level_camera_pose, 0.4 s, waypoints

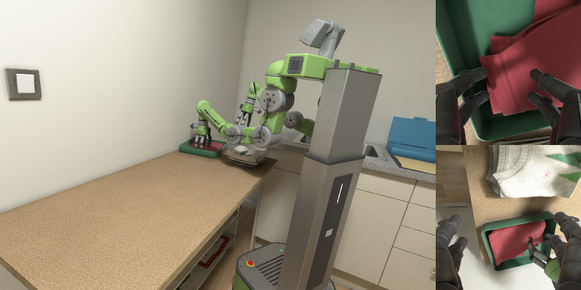R 181 279 1437, -21 97 -8, -40 -16 -90, 125, tips 18 -71 147, 18 70 147, -18 71 147, -18 -70 147. L -51 421 1384, 7 99 14, 44 -16 88, 57, tips 18 36 147, 18 -36 147, -18 -36 147, -18 37 146. Base. Camera 466, 3 28 96, 100 -10 0
R545570609479597492460484410125t500500500i500500500m500500500r500500500 L487605596507599514544484588057t500500500i500500500m500500500r500500500 B500500500

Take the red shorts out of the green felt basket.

Rr500501500 L486606597503600509532491594056
